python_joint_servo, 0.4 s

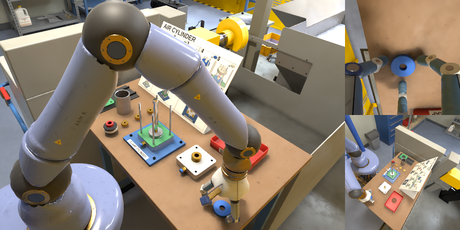R joints 37 26 -3 115 2 39 -95, 382 -260 19, 0 1 -100, 59 81 0, 61, tips 0 -39 146, 34 19 147, -33 19 147. Torso joints 503. Base. Camera 1 -407 646, 57 52 -64, 69 -72 3
arm.servo_j([0.643, 0.461, -0.046, 1.999, 0.039, 0.684, -1.656])
arm.gripper.move(0.061)
arm.move_thumb(0.000, -0.039, 0.146)
arm.move_index(0.034, 0.019, 0.147)
arm.move_middle(-0.033, 0.019, 0.147)
torso.move(0.503)
base.move(0.000, 0.000, 0.000)

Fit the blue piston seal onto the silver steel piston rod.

arm.servo_j([0.643, 0.469, -0.045, 2.005, 0.040, 0.671, -1.656])
arm.move_thumb(0.000, -0.039, 0.147)
arm.move_index(0.033, 0.019, 0.147)
arm.move_middle(-0.033, 0.019, 0.146)
